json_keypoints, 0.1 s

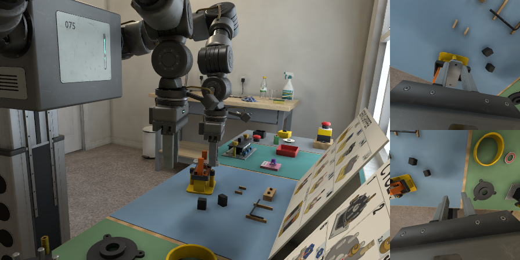R 440 -139 160, 0 0 -100, 11 -99 0, 30. L 481 94 90, 0 -1 -100, 11 -99 1, 29. Base. Camera 654 -676 361, -28 93 -23, 95 30 4
{"right": {"points": [439.9, -138.6, 280.0, 436.8, -113.8, 160.0, 442.5, -163.5, 160.0]}, "left": {"points": [480.1, 94.8, 209.9, 483.2, 69.8, 90.0, 477.8, 118.6, 89.7]}, "base": [0.0, 0.0, 0.000]}

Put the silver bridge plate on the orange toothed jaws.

{"right": {"points": [439.7, -138.2, 280.0, 437.0, -113.6, 160.0, 442.6, -163.4, 160.1]}, "left": {"points": [472.9, 94.7, 202.3, 473.7, 84.5, 82.4, 471.6, 104.3, 82.3]}, "base": [0.1, 0.0, 0.000]}
